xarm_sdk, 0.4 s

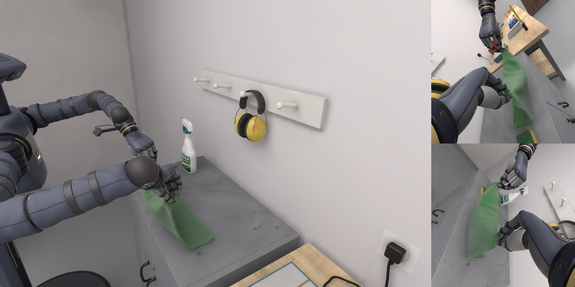R 472 -495 207, 39 5 -92, 27 95 16, 2, tips 13 36 126, 21 53 126, 4 54 126, -12 47 122, -27 49 109. L 465 -268 202, 18 -15 -97, -18 97 -19, 0, tips 15 -35 125, 22 -52 126, 3 -49 126, -13 -47 122, -28 -49 109. Camera 278 -1098 645, 47 79 -39, 86 -51 0
right.set_servo_cartesian([471.5, -494.7, 206.9, 170.0, 21.2, 160.7])
right.set_gripper_position(19)
right.move_thumb(12.6, 36.3, 125.7)
right.move_index(21.1, 53.3, 126.3)
right.move_middle(3.8, 53.6, 126.3)
right.move_ring(-12.5, 46.6, 121.8)
right.move_little(-27.2, 49.3, 109.4)
left.set_servo_cartesian([464.9, -268.2, 202.0, -169.0, 8.6, -167.7])
left.set_gripper_position(4)
left.move_thumb(14.7, -35.4, 125.4)
left.move_index(21.7, -52.3, 126.1)
left.move_middle(3.5, -49.2, 126.4)
left.move_ring(-12.5, -46.6, 121.8)
left.move_little(-27.8, -48.9, 109.2)

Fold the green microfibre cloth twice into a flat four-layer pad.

right.set_servo_cartesian([432.4, -498.9, 160.8, 169.7, 21.2, 160.7])
right.set_gripper_position(0)
right.move_thumb(15.8, 47.4, 122.6)
right.move_index(20.3, 45.0, 123.3)
right.move_middle(3.8, 48.6, 124.1)
right.move_ring(-12.5, 47.3, 121.8)
right.move_little(-27.2, 49.6, 109.3)
left.set_servo_cartesian([423.8, -271.8, 159.9, -169.4, 8.2, -168.3])
left.set_gripper_position(0)
left.move_thumb(16.0, -45.3, 122.3)
left.move_index(21.0, -46.8, 124.2)
left.move_middle(4.1, -44.8, 124.2)
left.move_ring(-12.5, -46.5, 121.8)
left.move_little(-27.7, -49.7, 109.2)
